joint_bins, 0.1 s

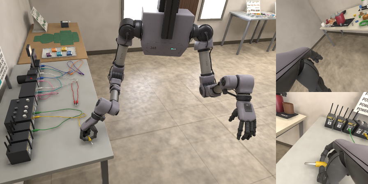R joints -10 11 96 -22 -65 95, 419 -416 22, 32 13 -94, 21 -98 -6, 2, tips 15 33 108, 22 56 109, 5 44 63, -12 43 56, -28 40 51. L joints 19 13 118 13 -99 6, 521 321 262, 0 0 -100, -100 0 0, 96, tips 15 12 123, 26 -106 124, 5 -106 125, -16 -106 122, -40 -102 103. Torso joints 587. Base. Camera 1166 -198 897, -82 5 -57, 1 100 6

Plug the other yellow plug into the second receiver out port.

133 126 130 126 115 131 2 128 128 128 128 128 128 128 128 128 128 128 128 128 128 128 128 128 128 128 128 128 255 128 128 128 128 128 128 128 128 128 128 128 128 128 128 128 128 128 128 128
